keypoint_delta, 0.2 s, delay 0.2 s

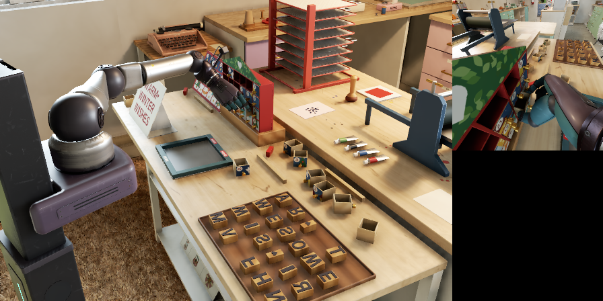R 45 660 1505, 54 80 28, 44 1 -90, 25, tips 15 19 124, 16 73 125, 7 45 63, -10 43 56, -22 42 51. Base. Camera 788, -1 49 87, 100 3 0

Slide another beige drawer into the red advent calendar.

R504501501506500488493500515t501511498i501489498m500500500r500500500l501499501
